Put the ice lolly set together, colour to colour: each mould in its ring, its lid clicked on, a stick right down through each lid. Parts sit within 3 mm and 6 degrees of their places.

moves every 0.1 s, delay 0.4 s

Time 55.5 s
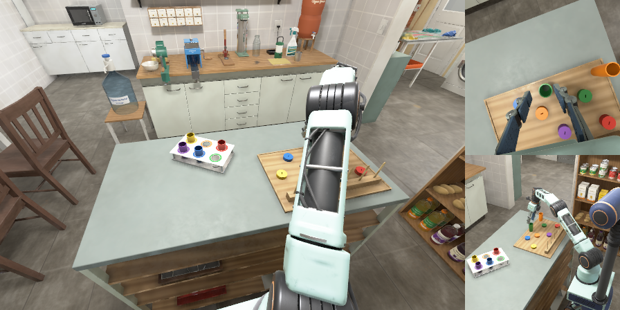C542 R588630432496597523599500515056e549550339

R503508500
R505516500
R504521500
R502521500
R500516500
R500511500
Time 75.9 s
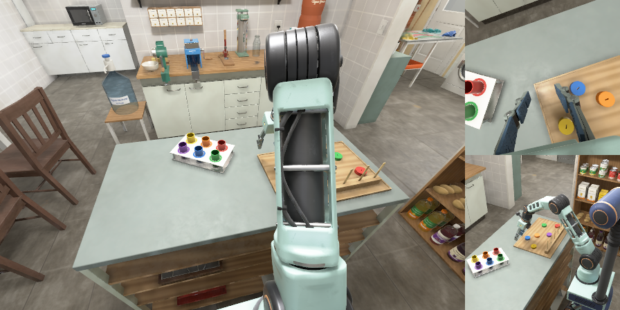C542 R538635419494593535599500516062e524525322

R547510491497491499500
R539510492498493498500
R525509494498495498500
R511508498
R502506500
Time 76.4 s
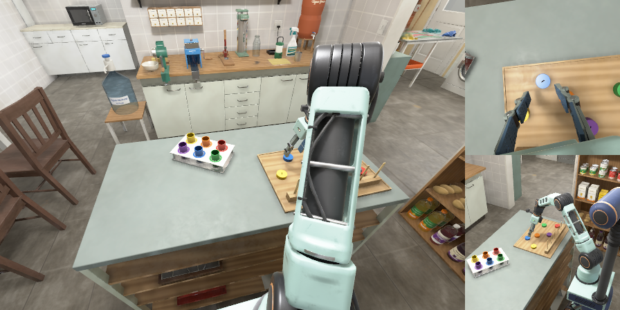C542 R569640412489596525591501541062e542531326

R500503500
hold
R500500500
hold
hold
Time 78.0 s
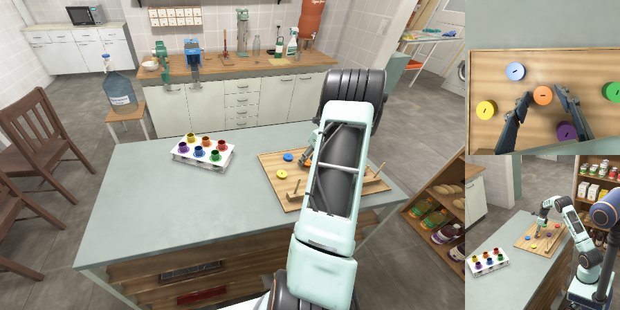C542 R584653411489597521588500547062e551540332

hold
hold
hold
hold
R496492501500501500500
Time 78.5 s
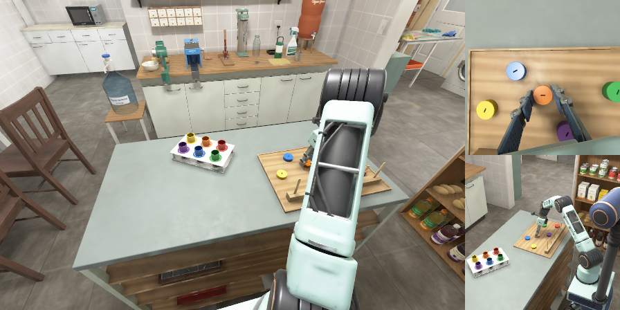C542 R583653411489597521588500547043e551540332

R489483503500502500500
R473480506500504500500
R458484508500506500500
R451485510500507500500
R448485511500507500500
R447487511500508500500
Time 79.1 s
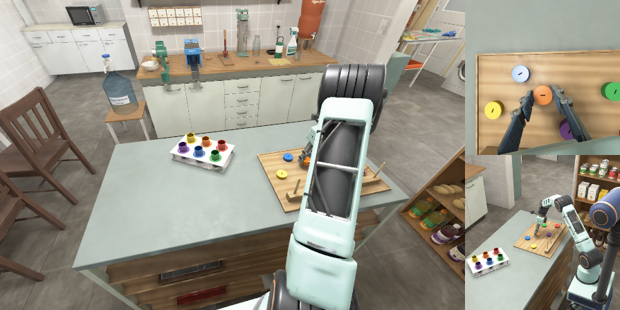C542 R581649412489597521589500546043e549538331

R446488511499509500500
R446488511500509500500
R447488511500508500500
R446488511500509500500e464501498
R446489512500509500500
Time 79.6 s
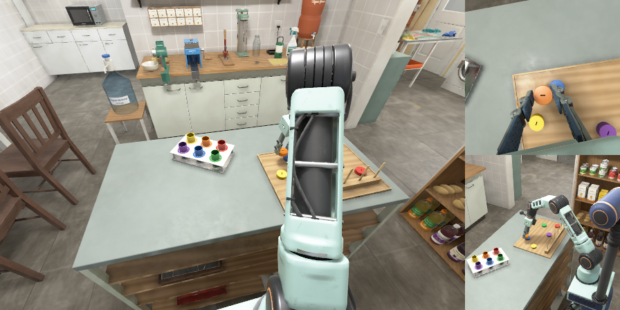C542 R555641417492597523594500534043e533531329

R445490512500509500500
R447489512500509500500
R446489512501509500500
R447491511501509500500
R446491511501509500500
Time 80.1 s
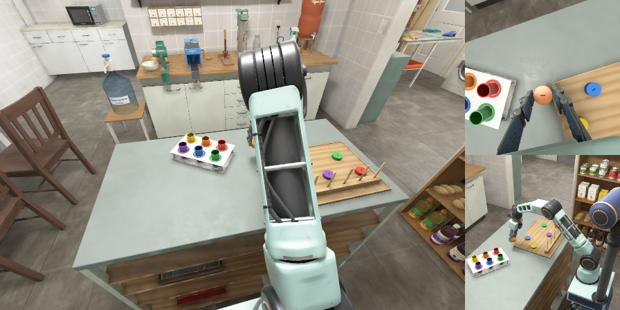C542 R523634424496597523599500516043e514531327

R447491512500508500500
R446491512500508500500
R448492511501507500500
R452494510501506501500
R462498508501504501500
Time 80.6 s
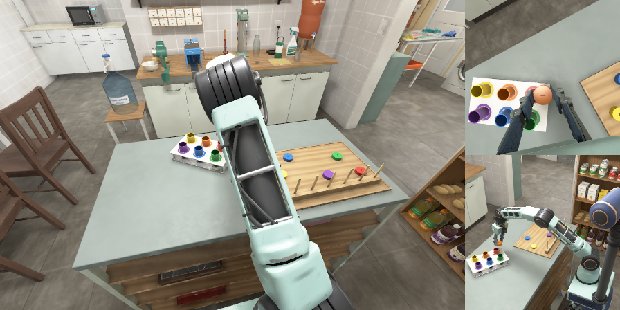C542 R493628430500597524600500498043e498537328

R480504505500502500500
R494507502
R500507501
R501505500500500501500
hold
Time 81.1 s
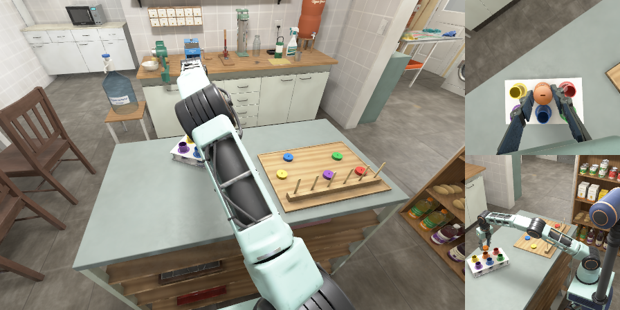C542 R470625435503597524599500488043e487550332

R500501500
hold
hold
hold
R500506500
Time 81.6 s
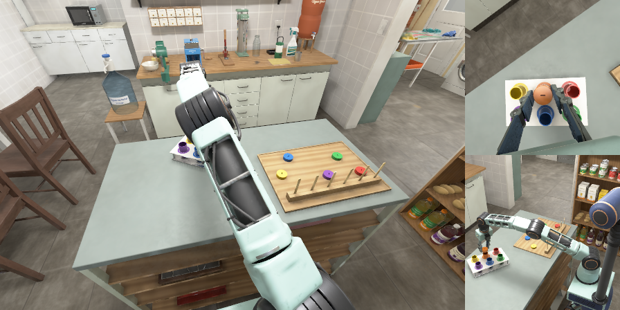C542 R468628435503597524599500487043e487552333

R500511500
R500513500
R500510500
R500508500
R500506500
R500506500
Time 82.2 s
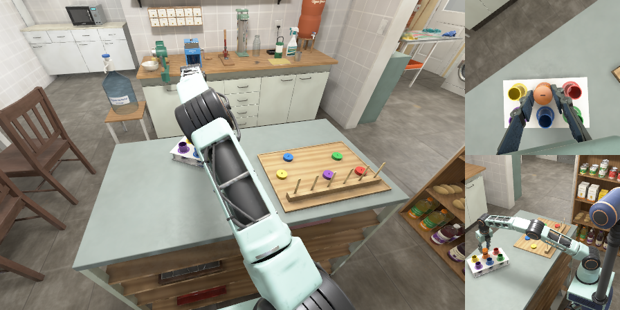C542 R468632435503597524599500487043e486553333

R500506500
R500507500
R500506499
R500506500
hold
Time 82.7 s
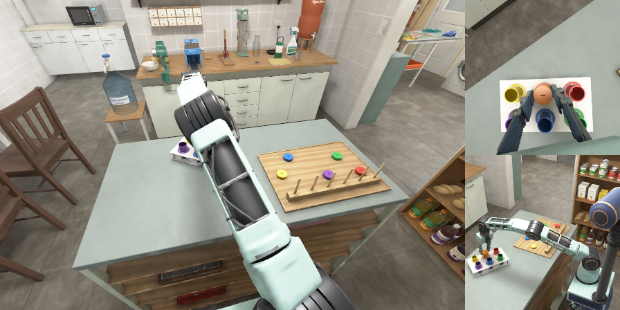C542 R468636435503597524599500487043e486554334

hold
R500503500
R500501500500500500519
hold
hold
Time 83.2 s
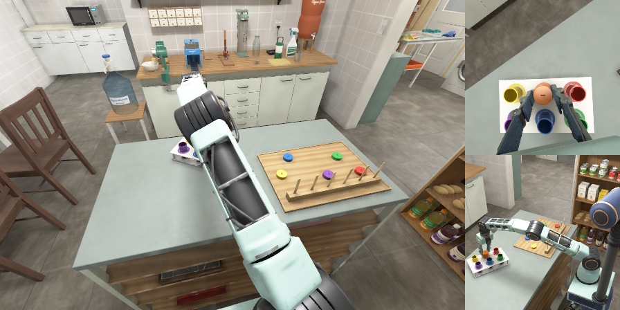C542 R468636435503597524599500487043e486554334

hold
R500497500
R501490500
R505483499
R520486496e504485494
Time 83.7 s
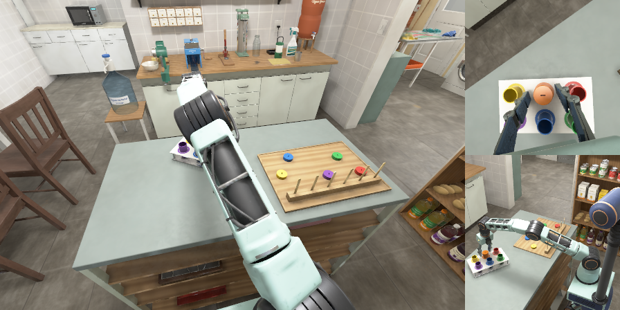C542 R468637435503597524599500487063e486554334

R535494492499501500500
R546499490
R551500489
R553501489
R554502488499501500500
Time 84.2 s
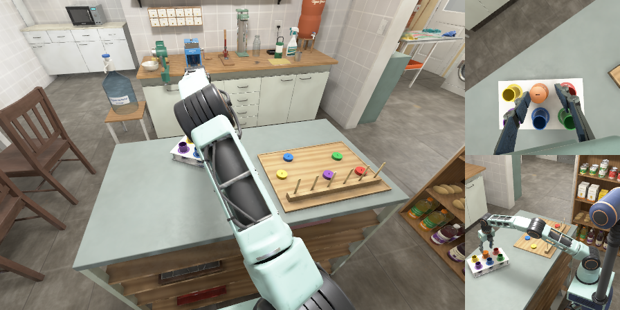C542 R472632434503597524599500487062e487550332

R553503489
R553503489499501499500
R553502488498501499500
R552502488
R553504489499501500500
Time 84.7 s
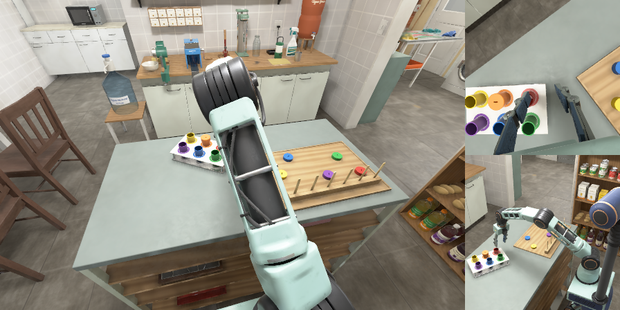C542 R502632428502597523599501486062e497537328

R552504490
R553503489499501500500e521497502
R554503488
R553504489499501500500
R553504489
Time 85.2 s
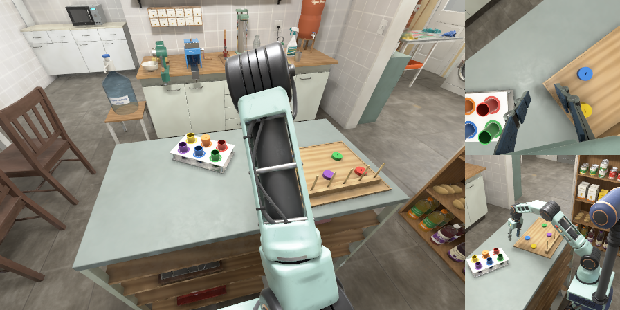C542 R531634422503598522599500484062e510532327

R552504489499501500500
R553504488
R553504489499501500500
R552504489
R553505489
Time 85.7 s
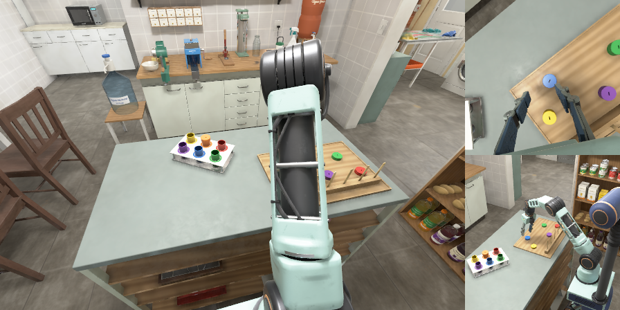C542 R560636416503598520599501483062e523531328

R553505489499501499500
R553505489
R553505489e528515504
R553505489500501500500e529517504
R552505490500501500500
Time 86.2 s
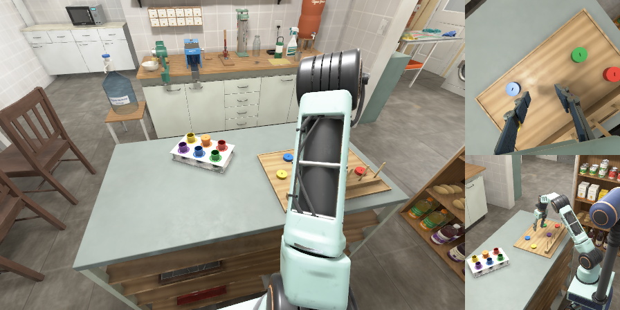C542 R590638410503598519598501482062e539534330

R553506489500501500500
R551506489
R545506491
R537507493500501499500
R521508496
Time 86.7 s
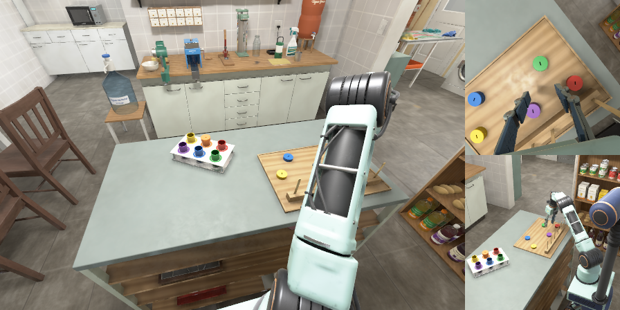C542 R619641404503598517598500481062e555543332

R506506499500500500500
R500503501
R500502500
hold
hold
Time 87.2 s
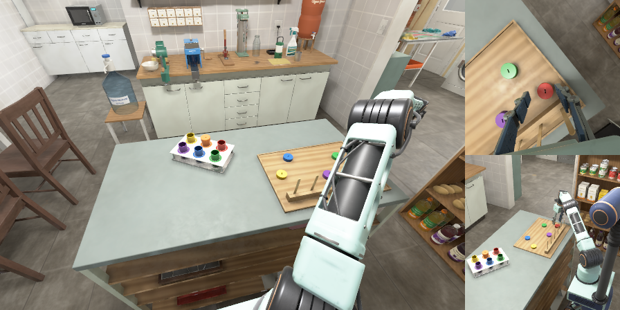C542 R637645399503599517598500480062e570554332

hold
hold
R502510499
R504519497
R503520497
R501515499
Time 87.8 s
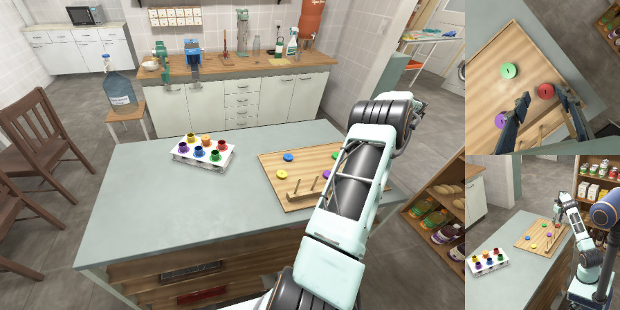C542 R637645400503598517598500480062e571554332

R499508500
hold
R500500500
R500499500500500500466
hold
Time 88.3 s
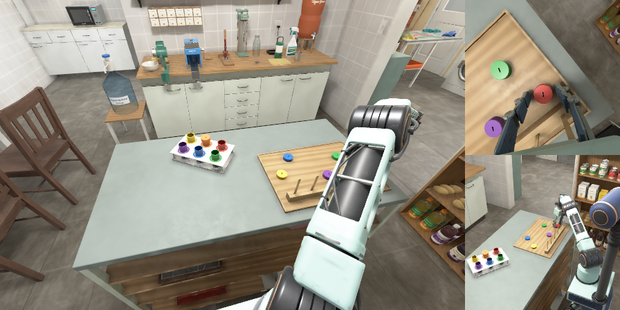C542 R638653399503598517598500480062e572558332

hold
hold
hold
hold
hold
hold
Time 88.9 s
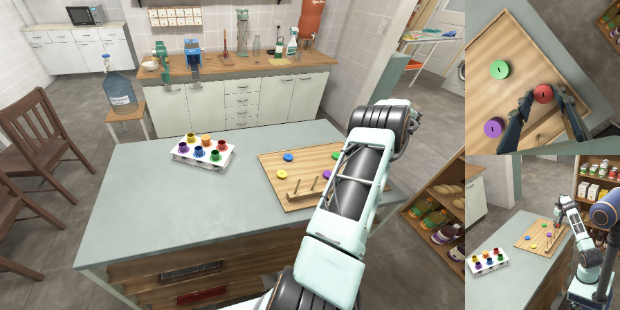C542 R638653399503598517598500480044e572558333

R496493501500498500500
R489485502500496500500
R474482505500493500500
R458485508500489500500
R449487510499486500500
R448488509499486500500e470478500
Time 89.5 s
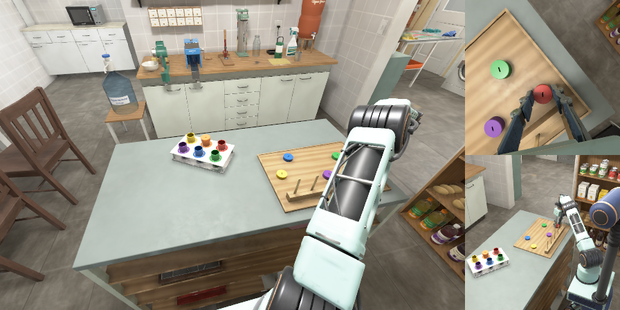C542 R638653399503599517598500480043e572557332

R447489510499485501500
R446489510499484501500
R446489511500483500500
R446490511500483500500
R447491510499483501500
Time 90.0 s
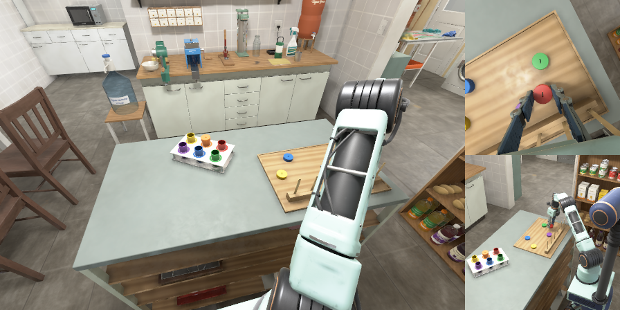C542 R616644403500598518600500501043e559544331

R447491510499483501500
R446491510500482501500
R446491510500482500500
R446491511500482500500
R446492510500482501500
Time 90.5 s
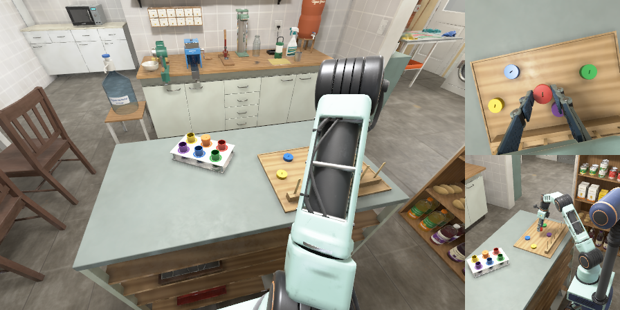C542 R586639409495599516595500532043e546535329

R447492510500482501500e481499502
R447492510500483500500
R445492511500483500500
R446492511500483501500
R446492511500483501500
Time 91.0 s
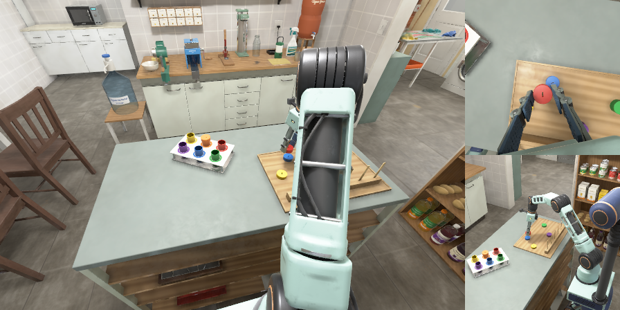C542 R556634414489599514578500563043e536531328

R446493510500483500500
R445493511500484500500
R446493511500485500500
R446494511500485501500
R447494511500486501500
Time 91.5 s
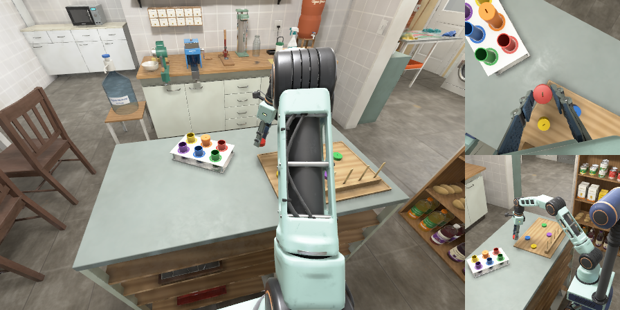C542 R527629420485599509554500584043e526533331

R454496509500489501500
R463499507501491501500
R479504504
R493508501500499500500
R501507500
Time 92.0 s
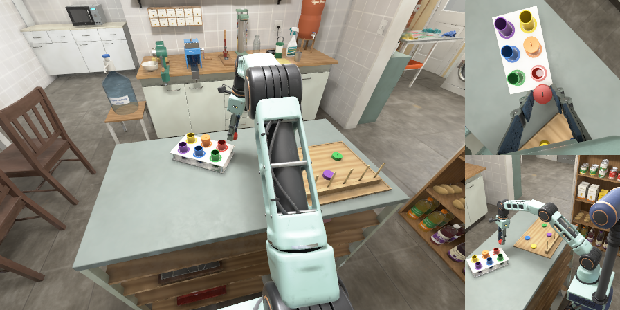C542 R497625426483599504527501596043e516542337

R501504501
R500502500
hold
R500500500
hold
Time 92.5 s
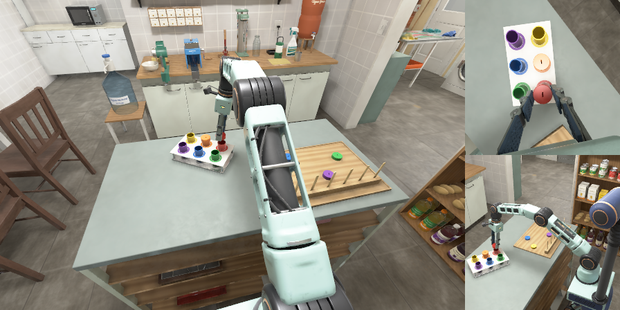C542 R486627428483599503519501598043e512547339

hold
R501506501
R502512501
R502514501
R501511500
R500508499
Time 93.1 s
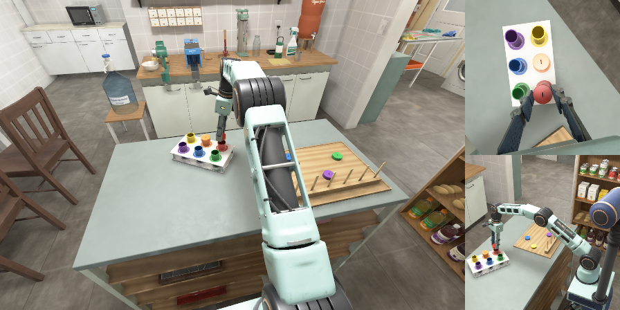C542 R487628428483598503519500598043e512547340

R500506500
R500506500
R500507500
R500506500
R500506500
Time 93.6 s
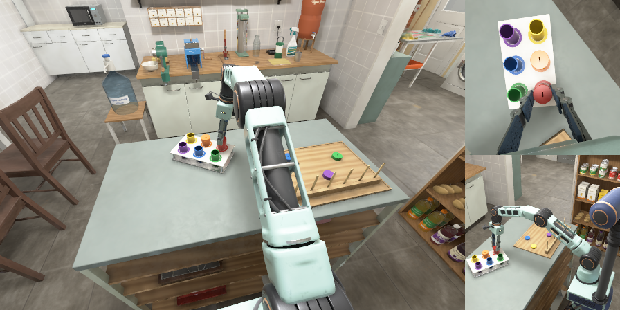C542 R487634428483598503519501598043e512549340

hold
hold
R500503500
R500501500500500500519
R500500500
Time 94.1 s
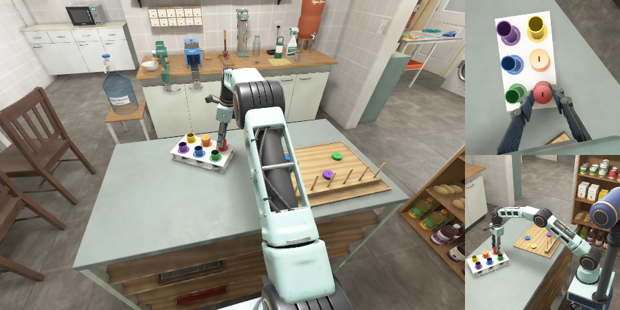C542 R487636428483598503519500598043e512549341

hold
hold
R500498500
R501491500
R505484500500500499500
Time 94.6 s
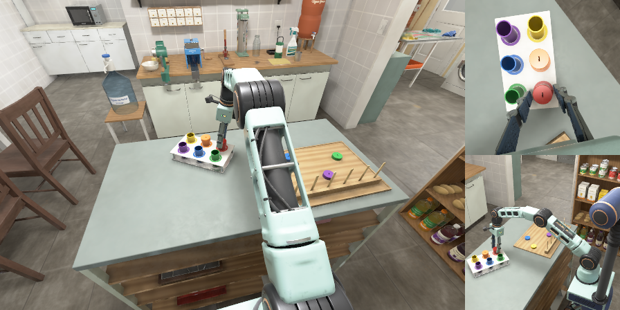C542 R487637428483598503519500598055e512549341

R520486498500501498500
R535495496499503498500
R547501495499503498500
R552505495499503497500e515491496
R552506494499504497500e514494497
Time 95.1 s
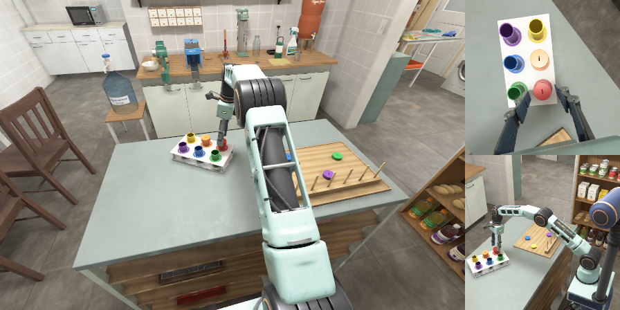C542 R489632428484599503519500598062e512548340

R552508494499504496500
R554508495499504496500
R555508494499504496500
R553509494498504496500
R553510494498504496500
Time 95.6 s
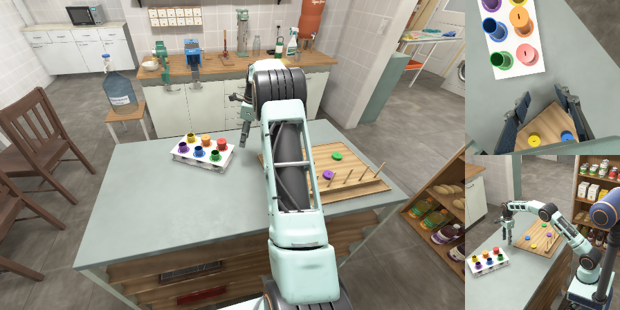C542 R515634425489599503526500597062e520542338

R552511495499504496500
R552512494499504496500
R544513495499503497500
R536512496499502498500
R520509498
